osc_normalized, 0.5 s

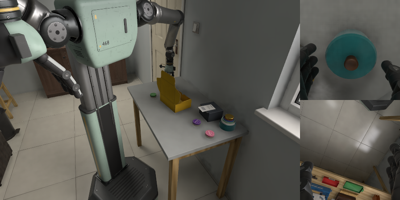R 411 -439 606, 0 0 -100, 0 100 0, 126, tips 0 -75 145, 23 74 147, 0 74 147, -23 74 147. L -61 706 76, 0 0 -100, -11 99 0, 112, tips 0 65 145, 23 -64 147, 0 -65 147, -23 -64 147. Base. Camera 770 -519 788, -56 64 -53, 77 64 -3

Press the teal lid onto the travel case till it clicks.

[-0.001, 0.001, 0.001, 0.000, 0.000, 0.000, -1.00, 0.000, 0.000, 0.000, 0.000, 0.000, 0.000, 0.000, 0.000, 0.000, 0.000, 0.000, 0.000, 0.002, 0.001, -0.137, -0.005, 0.001, -0.001, -0.58, 0.000, -0.011, 0.001, 0.000, 0.029, 0.000, 0.000, 0.030, 0.000, 0.000, 0.033, 0.000, 0.000, 0.000, 0.000]
